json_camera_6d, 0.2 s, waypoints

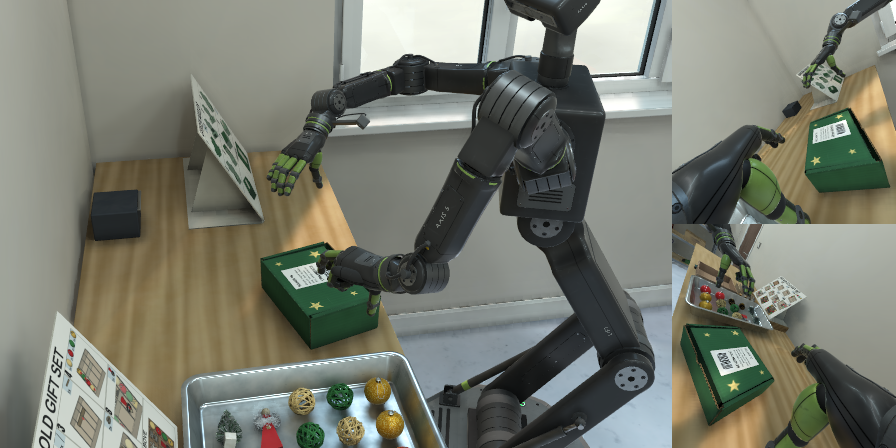R -75 -72 1700, -12 96 23, -45 16 -88, 96, tips 15 -31 112, 21 127 110, 4 124 113, -13 127 108, -30 122 87. L 22 118 1384, -27 59 76, 70 66 -27, 96, tips 15 12 123, 24 -104 125, 6 -106 125, -10 -40 66, -22 -39 60. Base. Camera 1791, 2 -86 -51
{"right": {"position": [-0.075, -0.072, 1.700], "rotation": [0.884, 0.214, -0.416, -0.451, 0.155, -0.879], "gripper": 0.096, "thumb": [0.015, -0.031, 0.112], "index": [0.021, 0.127, 0.110], "middle": [0.004, 0.124, 0.113], "ring": [-0.013, 0.127, 0.108], "little": [-0.030, 0.122, 0.087]}, "left": {"position": [0.022, 0.118, 1.384], "rotation": [0.659, -0.458, 0.597, 0.701, 0.661, -0.268], "gripper": 0.096, "thumb": [0.015, 0.012, 0.123], "index": [0.024, -0.104, 0.125], "middle": [0.006, -0.106, 0.125], "ring": [-0.010, -0.040, 0.066], "little": [-0.022, -0.039, 0.060]}, "base": [0.000, 0.000, 0.000]}

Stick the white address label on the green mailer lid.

{"right": {"position": [-0.060, -0.099, 1.716], "rotation": [0.861, 0.233, -0.452, -0.488, 0.128, -0.863], "gripper": 0.096, "thumb": [0.015, -0.036, 0.107], "index": [0.021, 0.129, 0.107], "middle": [0.004, 0.130, 0.108], "ring": [-0.013, 0.131, 0.105], "little": [-0.031, 0.125, 0.084]}, "left": {"position": [0.029, 0.114, 1.360], "rotation": [0.641, -0.461, 0.614, 0.715, 0.651, -0.257], "gripper": 0.096, "thumb": [0.015, 0.012, 0.123], "index": [0.024, -0.106, 0.124], "middle": [0.006, -0.106, 0.125], "ring": [-0.010, -0.040, 0.066], "little": [-0.021, -0.039, 0.060]}, "base": [0.000, 0.000, -0.001]}
